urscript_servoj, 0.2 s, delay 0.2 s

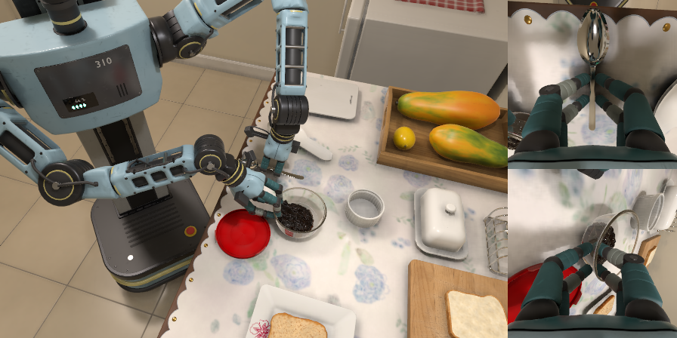R joints 56 -19 -69 66 30 -63 24, 478 280 792, 41 52 -75, 46 59 66, 0, tips 19 -7 130, 19 9 131, -19 9 131, -19 -7 130. L joints -22 131 -7 121 -55 47 157, 351 344 769, -10 -11 -99, -73 68 0, 6, tips 19 11 131, 19 -11 131, -19 -12 131, -19 12 132. Torso joints 555. Camera 870 12 1543, -54 29 -79, 46 89 1
servoj([0.9805, -0.3365, -1.2057, 1.1476, 0.5303, -1.1077, 0.4201]) # right
rq_move(255) # right
set_thumb([0.019, -0.007, 0.130]) # right
set_index([0.019, 0.009, 0.131]) # right
set_middle([-0.019, 0.009, 0.131]) # right
set_ring([-0.019, -0.007, 0.130]) # right
servoj([-0.3917, 2.2910, -0.1247, 2.1186, -0.9650, 0.8252, 2.7330]) # left
rq_move(241) # left
set_thumb([0.019, 0.011, 0.131]) # left
set_index([0.019, -0.011, 0.131]) # left
set_middle([-0.019, -0.012, 0.131]) # left
set_ring([-0.019, 0.012, 0.132]) # left
set_torso([0.555])

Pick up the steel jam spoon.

servoj([0.9785, -0.3331, -1.2060, 1.1537, 0.5268, -1.1051, 0.4236]) # right
set_thumb([0.019, 0.006, 0.124]) # right
set_index([0.019, -0.015, 0.117]) # right
set_middle([-0.019, -0.015, 0.117]) # right
set_ring([-0.019, 0.014, 0.118]) # right
servoj([-0.3962, 2.2883, -0.1236, 2.1157, -0.9642, 0.8257, 2.7309]) # left
rq_move(255) # left
set_thumb([0.019, 0.006, 0.130]) # left
set_index([0.019, -0.003, 0.129]) # left
set_middle([-0.019, -0.004, 0.129]) # left
set_ring([-0.019, 0.004, 0.129]) # left
